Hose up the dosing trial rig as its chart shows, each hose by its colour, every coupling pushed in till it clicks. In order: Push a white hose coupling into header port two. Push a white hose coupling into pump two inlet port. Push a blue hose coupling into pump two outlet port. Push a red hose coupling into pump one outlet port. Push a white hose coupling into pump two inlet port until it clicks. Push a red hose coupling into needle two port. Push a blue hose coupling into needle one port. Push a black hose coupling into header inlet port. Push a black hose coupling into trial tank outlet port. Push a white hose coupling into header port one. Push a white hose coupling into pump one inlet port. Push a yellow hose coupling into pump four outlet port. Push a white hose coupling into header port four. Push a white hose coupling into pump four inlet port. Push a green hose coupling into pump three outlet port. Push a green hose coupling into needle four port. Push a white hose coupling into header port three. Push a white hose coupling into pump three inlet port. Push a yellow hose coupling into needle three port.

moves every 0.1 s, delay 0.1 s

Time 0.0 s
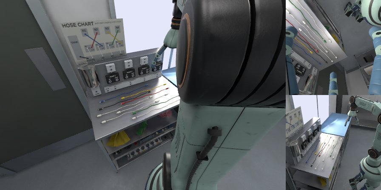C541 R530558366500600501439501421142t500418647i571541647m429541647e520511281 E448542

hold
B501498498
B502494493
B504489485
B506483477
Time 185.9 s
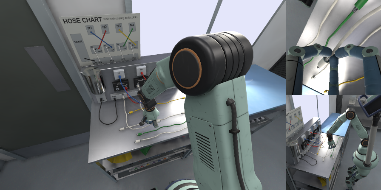C544 R505655343521598494449516585005t500488633i509507632m494505633e523528299 E485545

R438490485494475495500
R439490492494473494500
R439490500494470493500
R443490512495468492500
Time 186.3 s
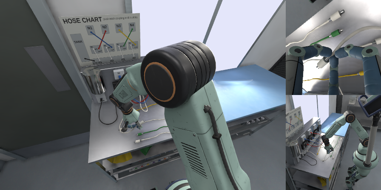C544 R479650339532595497422528556004t500488633i509507631m494505633e508534298 E485545

R451490525496468491500
R460491538498468491500
R467492549499468491500
R475492556500469492500
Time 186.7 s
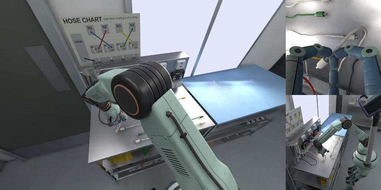C544 R462646351543590509410540518004t500489633i509506631m494505633e494548301 E485545

R483494558502472493500
R489496557503476494500
R495498553503482495500
R499500547502487497500
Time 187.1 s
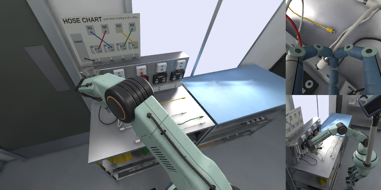C544 R455643375545585527415550485004t500489633i509506631m494505633e489560308 E485545

R502501541502491498500
R504502532502495499500
R505502524
R504502515501499500500t500507496i496497497m507494494
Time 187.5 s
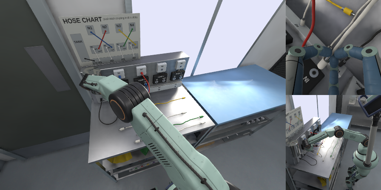C544 R455643391544583533418553477004t500489633i509506631m494505633e489569313 E485545

R502501507t500505497i498498499m505495496
Rt500504498i499498500m504496497
Rt500504497
Ri499498499
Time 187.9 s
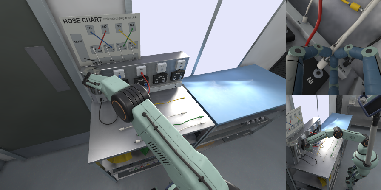C544 R456644394544583534419553476004t500488634i509506631m494505633e489570314 E485545

hold
R498500502t500505497
R495501504
R494502506
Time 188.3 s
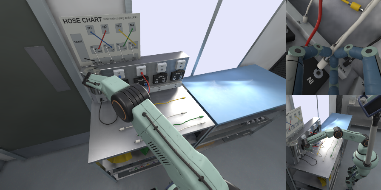C544 R455644394544583534419553476004t500488634i509506631m494505633e488572314 E485545

R494502506
R496502506
R497502506
R498502506
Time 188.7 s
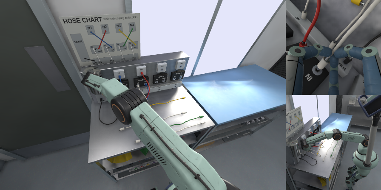C544 R453645397544583534419553476004t500488634i509506631m494505633e487578316 E485545

R499503505
R499502505
R499500506i498498499m505496496
R499499505i497497498m506495496
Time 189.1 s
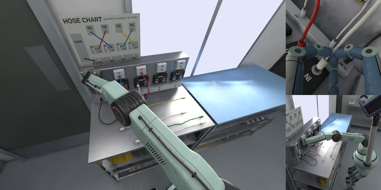C544 R453646398544583534419553476004t500488634i509506631m494505633e486582317 E485545

Rt500506496m506494495
Rt500507495i495496496m506494494
Ri494495495m507493493
Rt500508495
R499499504
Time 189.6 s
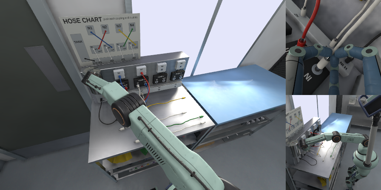C544 R453646399544583534419553476003t500489633i509506631m496505633e486583317 E485545

hold
R499497505502499500500
R499495504504497501500i494495495
R499494503506496502500m507492493
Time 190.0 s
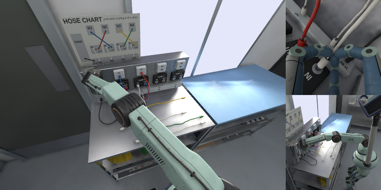C544 R452645399543582538419553476003t500489633i509506631m497506632e486580316 E485545

R499492503506496502500
R499492504506496502500t500506496i495496497m504493496
R499491504506496502500t500505497i497497498m502494497
R498493506507495502500t500506496i496497497m503494496
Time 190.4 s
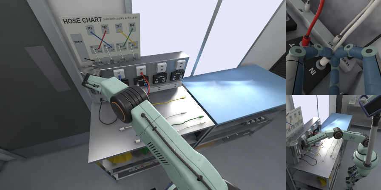C544 R452642400538579547419553477003t500489634i509506632m498506632e488569314 E485545

R497496508510493503500t500507496i495497497m504493496
R496498510510493503500t500507495i494496496m504493495
R496499511508494503500t500508495i492496496m504493495
R496501512505496502500m504493495
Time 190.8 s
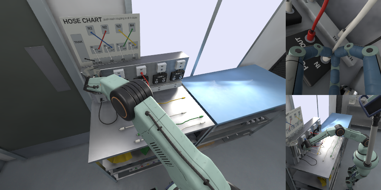C544 R451641402531574560419553477003t500489634i511504631m500505630e490562311 E485545

R496501512
R496501513
R496501511
R495501509
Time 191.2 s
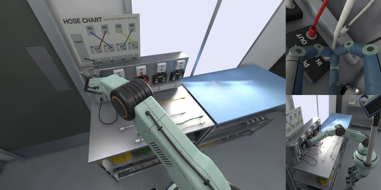C544 R450640404531573560419553477002t500489633i514502631m501502629e490563312 E485545

R495505509
R496506509
R499506510
R501505511
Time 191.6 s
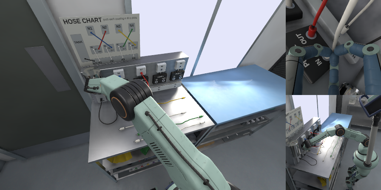C544 R450641404531573561419553477002t500489633i514502631m501502629e490563312 E485545

R501502511
R499501510
R497502509
R496503509
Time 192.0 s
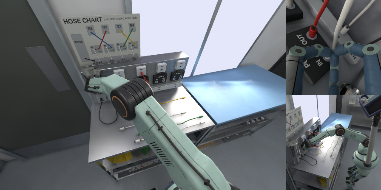C544 R450640404531573561419553477002t500489633i514503631m501502629e490562312 E485545

R496503509
hold
hold
R498503506t500506496i491498497m500498499
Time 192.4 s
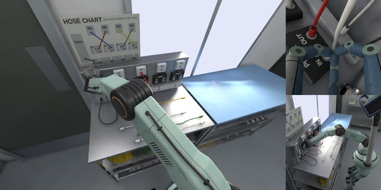C544 R450640404531573561419553477002t500489633i514503631m501502629e490563312 E485545

R499503503t500499498i497501499m492502501
R500502499495502499500t500491500i503505501m484507503
R502501495490506497500t500489501i504508502m482509504
R503500491486509496500t500491500i505508502m487507503
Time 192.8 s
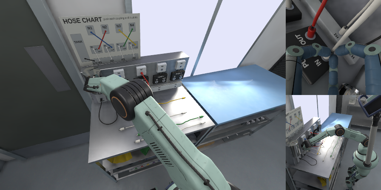C544 R451641401534577554419553477017t500482633i516507632m488507631e490565312 E485545

R503499489485509496500
R501499492490506497500t500499499i502502500
hold
Ri500499500
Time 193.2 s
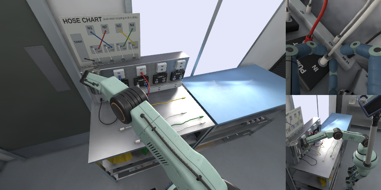C544 R452641398542582539419553476028t500478632i519512633m481511633e487573314 E485545

hold
R500498499
R497490490500501501500
R495480479500502501500
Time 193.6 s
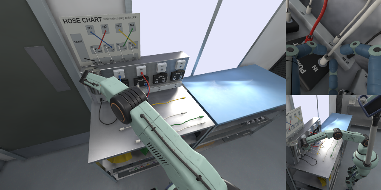C545 R452639396542582539418553477028t500478632i519511633m481511633e487571313 E485545

R500473467499505502500
R507471458498509504500
R518471454497514506500
R530473453496518508500
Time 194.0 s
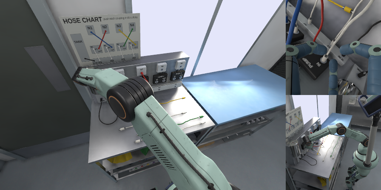C544 R455627379541585533413547486028t500478632i519511633m481511633e493552305 E485545

R542477459496520509500
R551480467496522509500
R558483477497523509500
R561487487497522508500
